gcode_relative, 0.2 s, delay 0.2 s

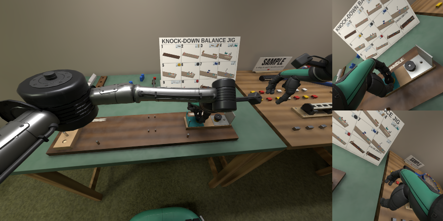R 474 -469 145, 0 0 -100, 98 -21 0, 46, tips 15 16 124, 24 78 126, 7 77 125, -10 40 66, -21 39 59. L 449 -176 69, 0 0 -100, -100 2 0, 22, tips 16 -28 124, 23 -66 125, 6 -66 124, -10 -40 61, -21 -39 56. Base. Head -5 38. Camera 145 -8 435, 69 -7 -72, -9 -100 1

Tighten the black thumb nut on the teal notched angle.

T1 G91 G1 X0.0 Y0.0 Z0.0 A0.0 B0.0 C0.0 S46.5
T2 G91 G1 X0.0 Y0.0 Z0.0 A0.1 B-0.1 C-14.6 S6.8
T2 M100 (thumb) -0.9 -1.2 -0.1
T2 M100 (ring) 0.0 -0.4 -1.5
T2 M100 (little) -0.2 -0.6 -1.3
